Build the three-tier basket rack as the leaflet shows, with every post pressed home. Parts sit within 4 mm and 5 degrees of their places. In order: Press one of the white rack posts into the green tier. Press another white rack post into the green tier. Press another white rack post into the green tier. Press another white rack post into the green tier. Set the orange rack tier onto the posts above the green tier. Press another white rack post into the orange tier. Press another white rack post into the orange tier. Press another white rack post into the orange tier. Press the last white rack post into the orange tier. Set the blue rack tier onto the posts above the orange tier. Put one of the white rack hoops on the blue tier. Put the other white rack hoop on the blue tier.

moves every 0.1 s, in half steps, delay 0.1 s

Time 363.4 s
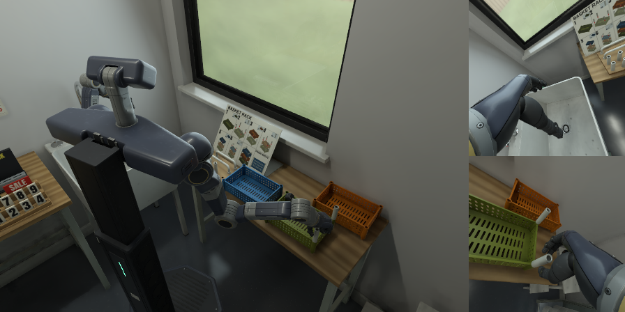C538 R575747442502600501589498546030t514524624i523569625m506570625r490541564l479539558e487727448 L354684582500600500453500412096t515512623i521394624m504394625r487393622l472396602e324700528

R486448510
R460470541500502500500
R435494564500504500500
R426504569500506500500
R424508570501506502500
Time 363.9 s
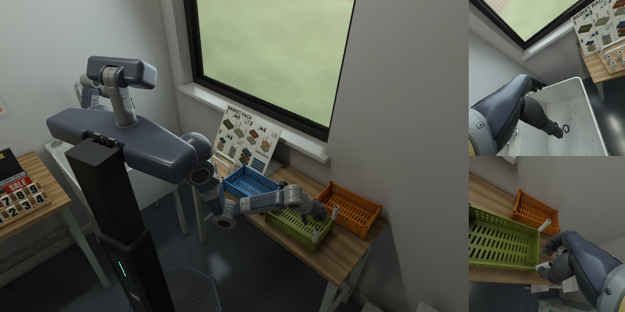C538 R568738450502600501589498545030t514524624i523569625m507570625r490541566l479539559e482729449 L355684582500600500453500412096t515512623i521394624m504394625r487393622l472396602e324700528

R426510574501506502500
R426512576
R426512574501504502500
R425510572501506502500
R425508572500506500500
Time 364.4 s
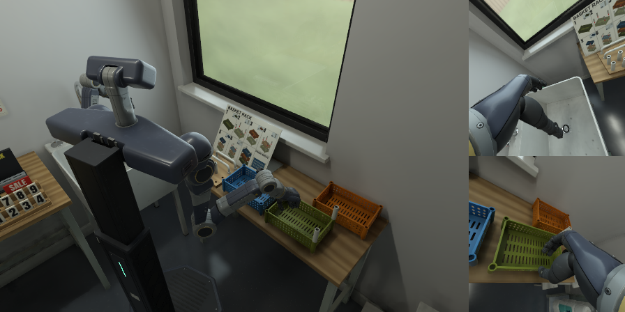C538 R547740471501600500592498540030t514524624i523569625m507570625r490541566l479539559e461732440 L354684582500600500453500412096t515512623i521394624m504394625r487393622l472396602e324700528

R425508572501506502500
R426508569502506501500
R426510569502506501500
R426512567501504502500
R424512570501504502500
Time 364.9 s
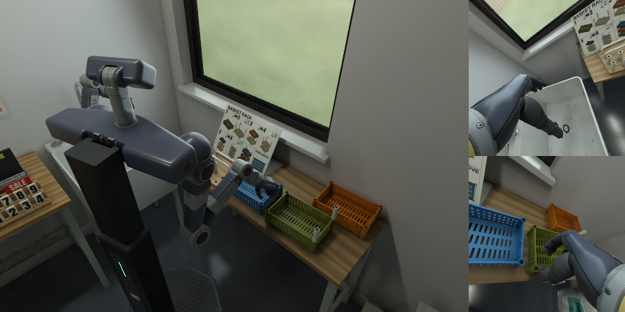C538 R528743489502600501594498535030t514524624i523569625m507570625r490541566l479539559e456731430 L354684582500600500453500412096t515512623i521394624m504394625r487393622l472396602e324700528

R425510572501506502500
R426508574500506500500
R427510573500506500500
R429512572501506502500
R429510572501504502500
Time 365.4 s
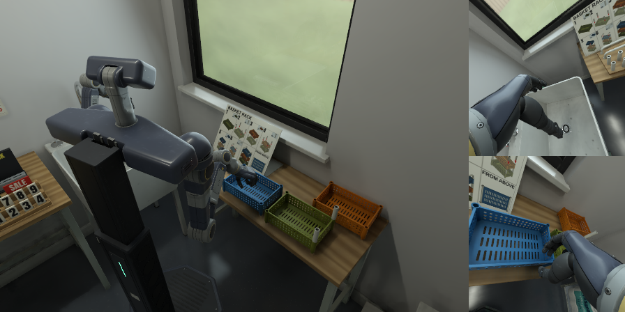C538 R505746511502600500596498530030t514524624i523569625m507570625r490541566l479539559e463732435 L354684582500600500453500412096t515512623i521394624m504394625r487393622l472396602e324700528

R431510572501504502500
R428510569501506502500
R426508567501506502500
R426506567501504502500
R426508569501504502500
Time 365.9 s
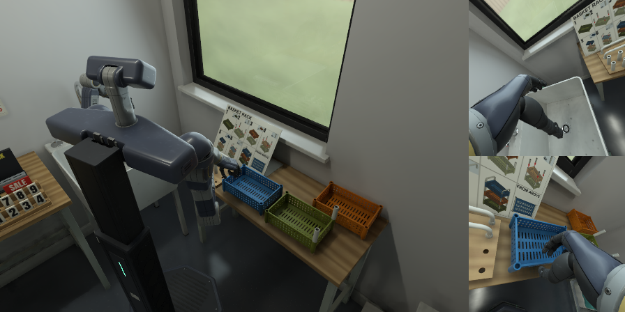C538 R484749532501600500597499524030t514524624i523569625m507570625r490541566l479539559e467730454 L354684582500600500453500412096t515512623i521394624m504394625r487393622l472396602e324700528

R427510571501506502500
R427510573501506502500
R428510575501504502500
R434518567501504502500
R449536548
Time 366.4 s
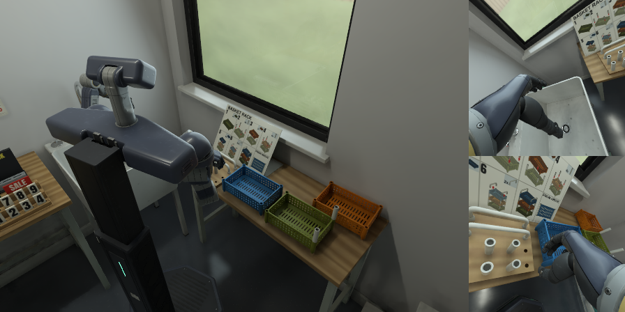C538 R464752552500600500598500519030t514524624i523569625m507570625r490541566l479539559e463722476 L354684582500600500453500412096t515512623i521394624m504394625r487393622l472396602e324700528

R470548527
R488546510
R498534501
R501520498500502500500
hold
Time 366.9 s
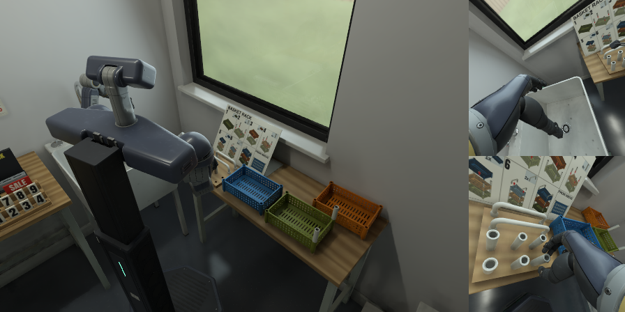C538 R456763560500600500598500518030t514524624i523569625m507570625r490541566l479539559e458718482 L354684582500600500453500412096t515512623i521394624m504394625r487393622l472396602e324700528

hold
hold
hold
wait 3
R503500497
hold
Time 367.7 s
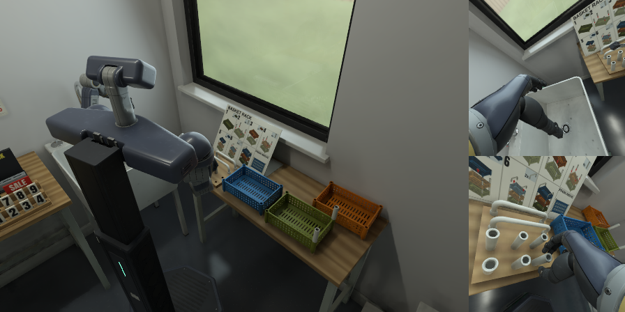C538 R456764560500600499599500517030t514524624i523569625m507570625r490541566l479539559e458718482 L354684582500600500453500412096t515512623i521394624m504394625r487393622l472396602e324700528

hold
hold
Rt501505500i500494500m500494500
Rt501506500
Rt501511498i500495499m499495499r500500499l500500499
Rt500502501i500496500m500496500r500500501l501500500
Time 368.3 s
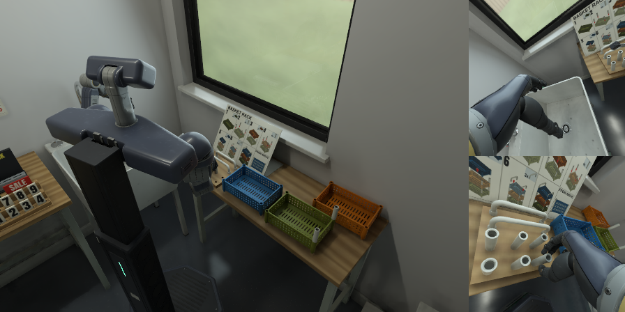C538 R456764560500600499599500517021t515529624i523564625m507565625r490541566l479539559e458718482 L354684582500600500453500412096t515512623i521394624m504394625r487393622l472396602e324700528

Rt500501501i500496500m500496500
Rt500495502i500502501l500500501
R501494498t500503500i500499500m500499500
R501488498t501516495i499492498m499493497r500500497l500500498
R501478498t502526490i498486495m499489495
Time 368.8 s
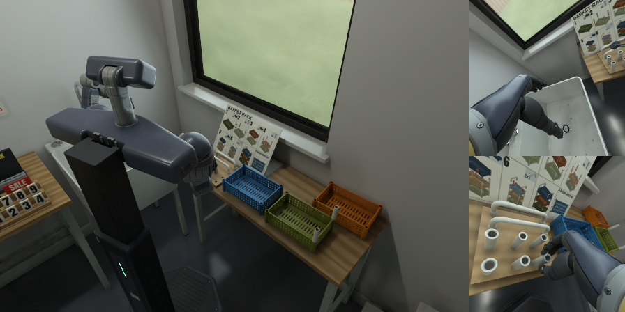C538 R456763560500600499598500517016t515531625i524563625m506561625r490541566l479539560e458718482 L354684582500600500453500412096t515512623i521394624m504394625r487393622l472396602e324700528

R501466498t503524490i498487495m499489495
R505458494502498499500t503521492r500500497l501500497
R516456489t503520493m500491496
R534458482500498500500t503519493i498487496r500500497
R561460472500494500500t503519493i498488496r500500497l500500498
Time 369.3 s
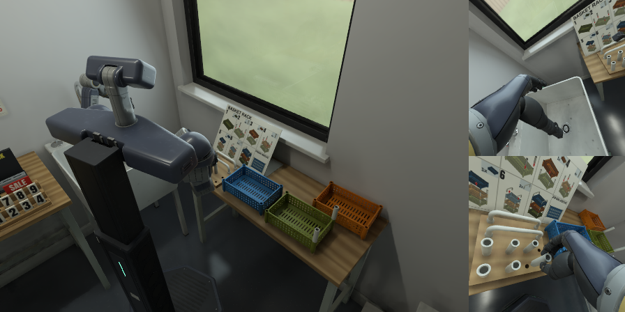C538 R459753559500600500598500518010t515534624i524561625m506559624r490540562l479539555e459718482 L354684582500600500453500412096t515512623i521394624m504394625r487393622l472396602e324700528

R581460462500494500500t503518494i498489497m500492497l500500498
R588458458499494498500r500501497l500500498
R589456455499492498500t502517494r500501497l500501498
R591460455499492498500t502516494i498490496m499493497
R593470454501492498500t502514495i499491497m499494498r500501498
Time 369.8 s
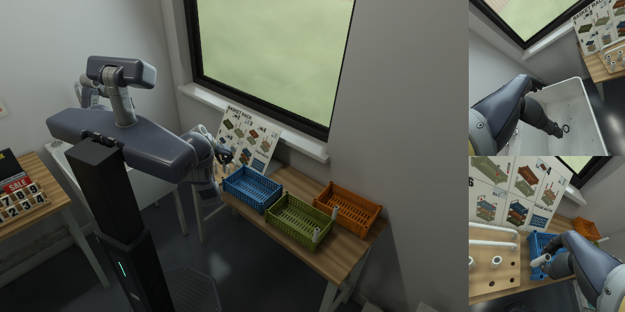C538 R481742549501600500597499525011t515534624i524561625m506559624r490541558l479540552e468723473 L354684582500600500453500412096t515512623i521394624m504394625r487393622l472396602e324700528

R594486452501492498500t502513496m500495498l500501499
R598496449499492498500r499501499
R601498448500492500500r499501499l500501499
R601498448502490499500
R602500450501490498500
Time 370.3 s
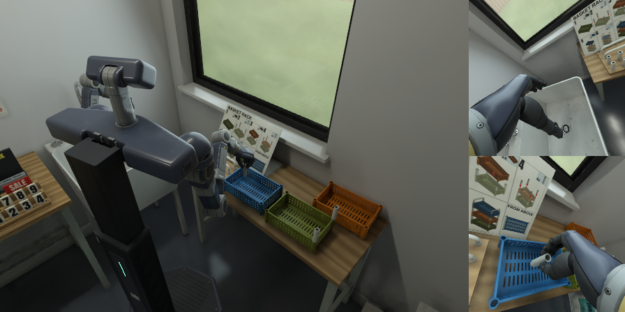C538 R505739537501600501595499532011t515533624i524561625m506559625r490542556l478541551e473728461 L354684582500600500453500412096t515512623i521394624m504394625r487393622l472396602e324700528

R600502450499492498500
R597502453499492498500t502513496i498493498r500501500
R597500453501492498500m499496498
R599498453501492498500t502512496
R595498454501492498500
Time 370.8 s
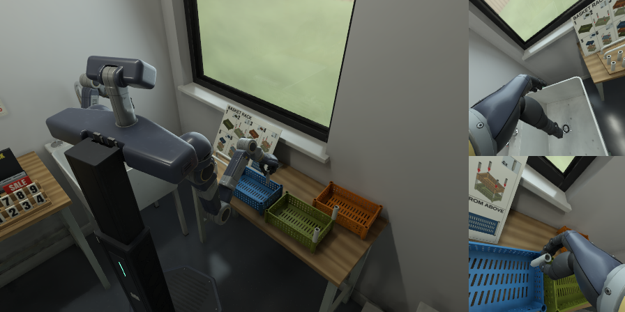C538 R536739523502600501591497541011t515534624i524561625m506559624r490543556l478542551e475729454 L354684582500600500453500412096t515512623i521394624m504394625r487393622l472396602e324700528

R585498457501492498500
R569500464501494498500t502513496i499491497
R549502473t502514496m500495498
R530506483500498500500
R514506492i498491497
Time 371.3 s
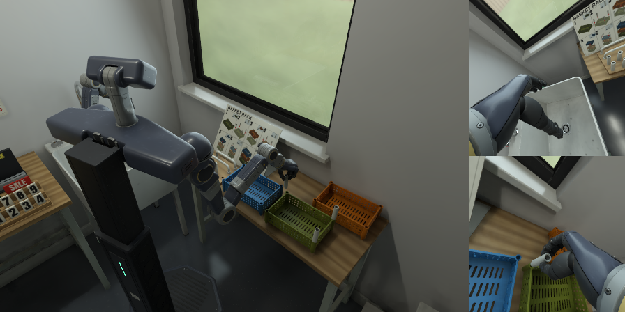C538 R555740514503600502589496546011t515534624i524561625m506559624r490543556l478542551e480728455 L354684582500600500453500412096t515512623i521394624m504394625r487393622l472396602e324700528

R503504497t502513496
hold
hold
Rt502512496i498492497m500496498
hold
hold
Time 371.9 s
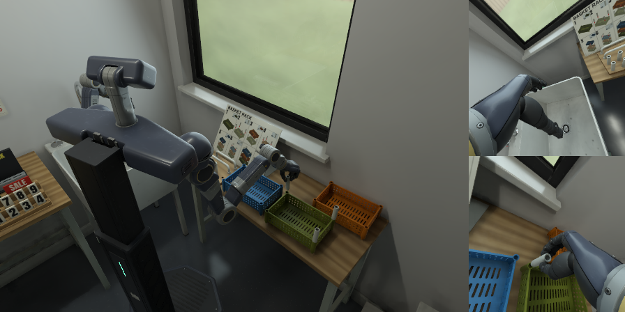C538 R556740514503600502589496546011t515534624i524561625m506558624r490543556l478542551e481728454 L354684582500600500453500412096t515512623i521394624m504394625r487393622l472396602e324700528

Rt502513496i499491497
Rt502514495
R499500498t502515495i499490497m500495498
hold
hold
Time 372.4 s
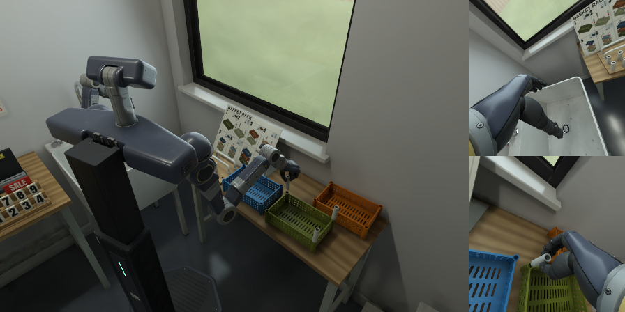C538 R556741514503600502589496546011t515534624i524561625m506559624r490543556l478542551e481728454 L354684582500600500453500412096t515512623i521394624m504394625r487393622l472396602e324700528

hold
R501502498501500502500t502513496
R503508495502500506500
R504510493502500508500
R505510494502500508500
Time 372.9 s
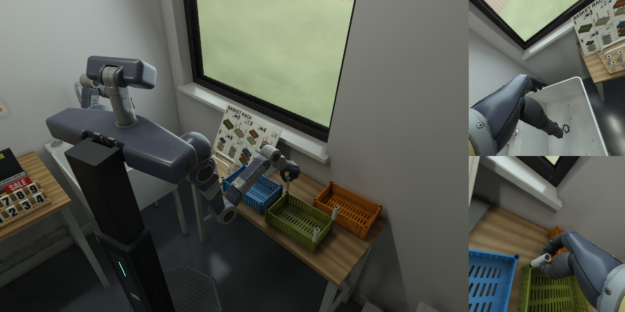C538 R556741514502600502589497546011t515534624i524561625m506558624r490543556l478542551e481728455 L354684582500600500453500412096t515512623i521394624m504394625r487393622l472396602e324700528

R503510495
R499510496t502513496i498491497m500496499
R498510499
R499510498
R499512498
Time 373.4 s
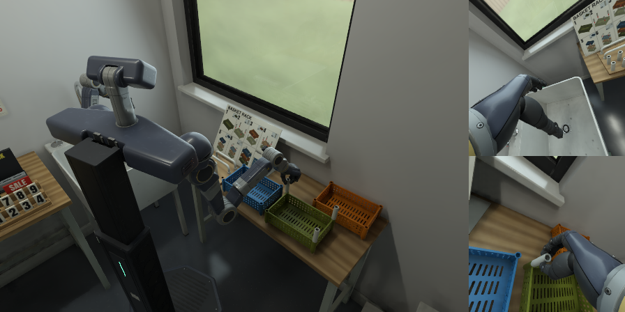C538 R556745513498600503589500546011t515534624i524561625m506558625r490543556l478542551e481728454 L354684582500600500453500412096t515512623i521394624m504394625r487393622l472396602e324700528

R499512498
R499510498t502512496
R499510498
R498512499t502511497m500497498
R498516499
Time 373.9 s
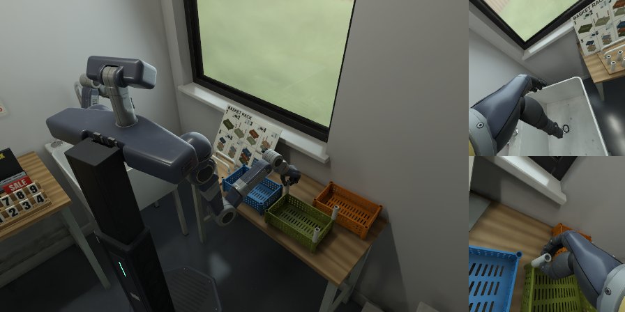C538 R556747513498600503589500546011t515534624i524561625m506558625r490543556l478542551e480728453 L354684582500600500453500412096t515512623i521394624m504394625r487393622l472396602e324700528

R501500498500500500500t502512496m500496498
R499498498t503513496i498491497
hold
R499500498
hold
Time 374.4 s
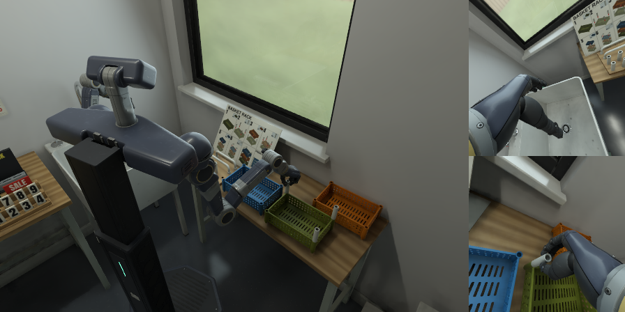C538 R556747513499600503589500546011t515534624i524561625m506558624r490543556l478542551e480728453 L354684582500600500453500412096t515512623i521394624m504394625r487393622l472396602e324700528

hold
R499500498501500502500
Rt501506498i499496498m500498499
Rt500499500i500501500m500501500
R499500496t500498500i500502500m500502500
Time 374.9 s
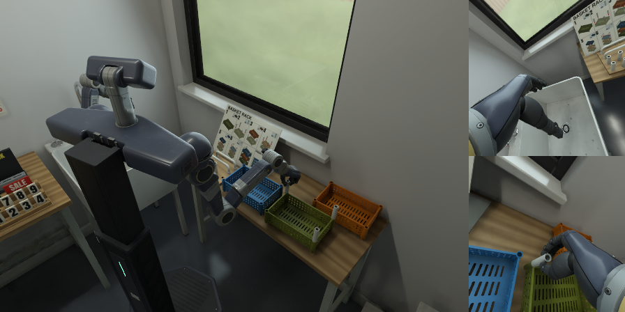C538 R556747513498600503589500546011t515534624i524561625m506559624r490543556l478542551e480728453 L354684582500600500453500412096t515512623i521394624m504394625r487393622l472396602e324700528

Rt500497500i500503500m500503500
Rt500496500i500503500m500504500
Rt500493500i500507500m500509500r500498502l500499502
Rr500498504l500499503
Ri500504500m500506501r500498507l501497504
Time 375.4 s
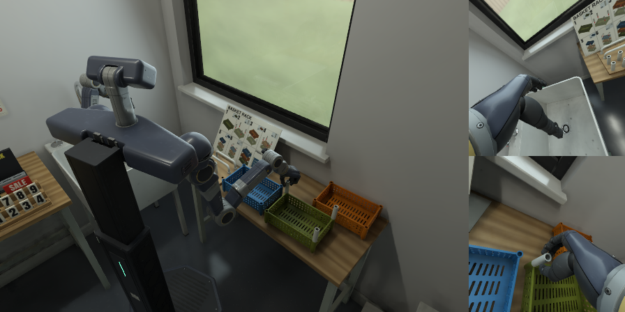C538 R556748513498600503589500546021t514529624i524566625m506564624r490543556l478541551e480728453 L354684582500600500453500412096t515512623i521394624m504394625r487393622l472396602e324700528

Rt501498500l501499505
Rr500500503
R501492498r500500502l500500503
R501480498r500500502
R500462500l500500502
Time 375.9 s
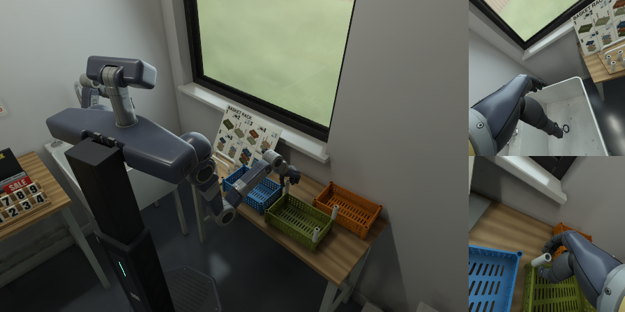C538 R556747513498600503589500546030t515524624i524570625m506570625r490541563l479539557e480728453 L354684582500600500453500412096t515512623i521394624m504394625r487393622l472396602e324700528

R495446504500498500500r500500502
R473456516500492500500
R444484535500482500500r500499501
R422504548498478501500
R417512551498476499500
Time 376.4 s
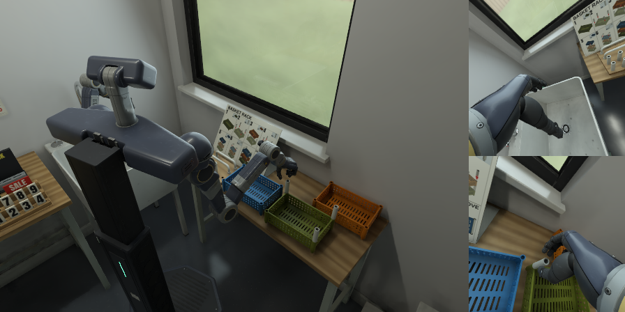C538 R550738517498600503585500552030t515524624i524570625m506570625r490541566l478539559e481728456 L354684582500600500453500412096t515512623i521394624m504394625r487393622l472396602e324700528

R414514550499476498500
R411516551500474500500
R411516553500474500500
R415516552500476500500
R415516552500476500500
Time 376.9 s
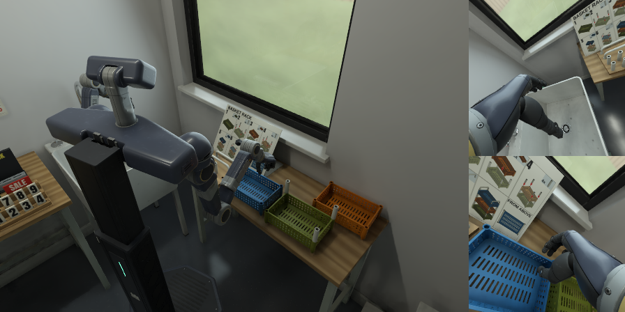C538 R526742532499600501571500571030t515524624i524570625m506570625r490540566l478539559e475729454 L354684582500600500453500412096t515512623i521394624m504394625r487393622l472396602e324700528

R415518552500476500500
R414518550500476500500
R414516548502476499500
R414514548502474499500
R417512551500474500500
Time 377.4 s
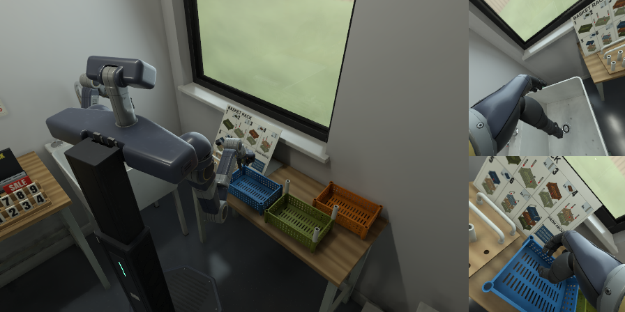C538 R502747547499600501553500585030t515524624i524570625m506570625r490540566l478539559e473729455 L354684582500600500453500412096t515512623i521394624m504394625r487393622l472396602e324700528

R417514553500476500500
R415516552500476500500
R413516550500476500500
R414516550502476499500
R428530540502480499500
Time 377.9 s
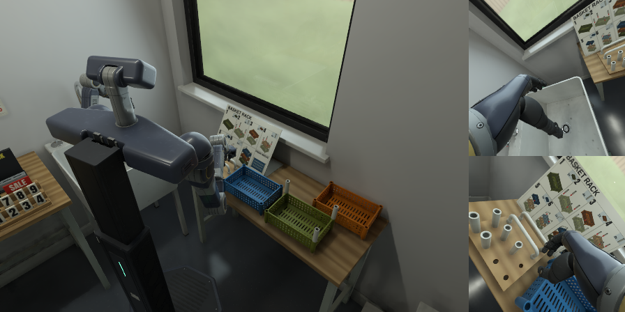C538 R478751562500600500531500595030t515524624i524570625m506570625r490540566l478539559e473727463 L354684582500600500453500412096t515512623i521394624m504394625r487393622l472396602e324700528

R450546527501486502500
R473550514501490502500
R490544503
R499530498
R501512498
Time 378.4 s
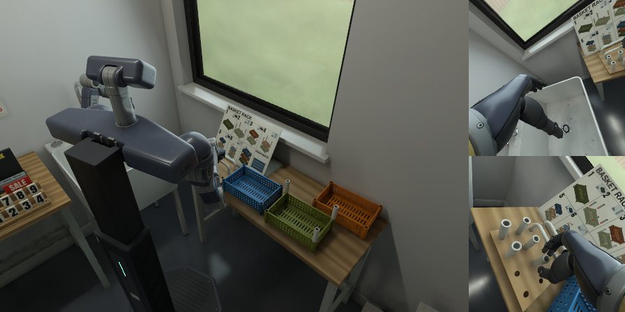C538 R465762569500600500519500598030t515524624i524570625m506570625r490540566l478539559e472726467 L354684582500600500453500412096t515512623i521394624m504394625r487393622l472396602e324700528

R501502498
hold
hold
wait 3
R503498497
hold
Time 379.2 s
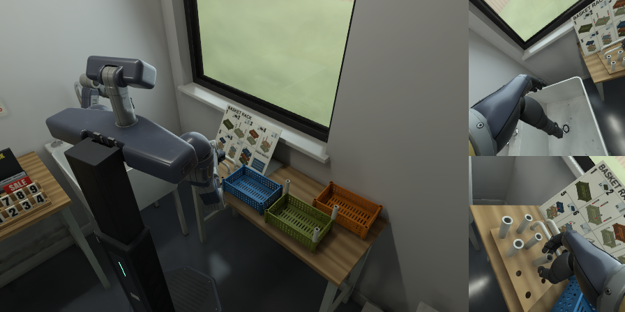C538 R465764569500600500519500598030t515524624i524570625m506570625r490540566l478539559e471726466 L354684582500600500453500412096t515512623i521394624m504394625r487393622l472396602e324700528

R501498498
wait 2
Rt500504500i500495500m500495500
Rt500508500i500491500m500491500
Rt500509498i499496499m500496498r500500499
Rt500501501i500497500m500497500r500501500
